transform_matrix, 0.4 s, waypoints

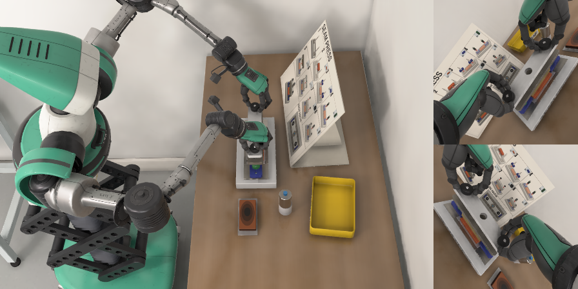R 583 30 952, 0 0 -100, 91 42 0, 27, tips 15 25 125, 24 67 125, 6 68 126, -10 40 66, -22 39 60. L 584 201 952, 0 0 -100, -91 42 0, 28, tips 15 -25 125, 24 -68 126, 6 -67 125, -10 -41 66, -21 -39 60. Base. Camera 627 -962 2227, -10 61 -78, 99 5 -9
right matrix: -0.421 0.907 0.000 0.583 0.907 0.421 0.002 0.030 0.002 0.000 -1.000 0.952; gripper: 0.027; thumb: 0.015 0.025 0.125; index: 0.024 0.067 0.125; middle: 0.006 0.068 0.126; ring: -0.010 0.040 0.066; little: -0.022 0.039 0.060
left matrix: -0.423 -0.906 -0.001 0.584 -0.906 0.423 -0.001 0.201 0.002 0.000 -1.000 0.952; gripper: 0.028; thumb: 0.015 -0.025 0.125; index: 0.024 -0.068 0.126; middle: 0.006 -0.067 0.125; ring: -0.010 -0.041 0.066; little: -0.021 -0.039 0.060
base: 0.000 0.000 0.000

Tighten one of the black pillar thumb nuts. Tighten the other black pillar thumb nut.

right matrix: -0.421 0.907 -0.001 0.583 0.907 0.421 0.001 0.030 0.002 0.000 -1.000 0.952; gripper: 0.009; thumb: 0.018 0.055 0.113; index: 0.022 0.055 0.121; middle: 0.005 0.054 0.119; ring: -0.010 0.040 0.064; little: -0.021 0.039 0.058
left matrix: -0.423 -0.906 -0.001 0.584 -0.906 0.423 -0.001 0.201 0.002 0.001 -1.000 0.952; gripper: 0.010; thumb: 0.017 -0.048 0.117; index: 0.022 -0.054 0.122; middle: 0.005 -0.056 0.121; ring: -0.010 -0.041 0.063; little: -0.021 -0.039 0.057
base: 0.000 0.000 -0.001
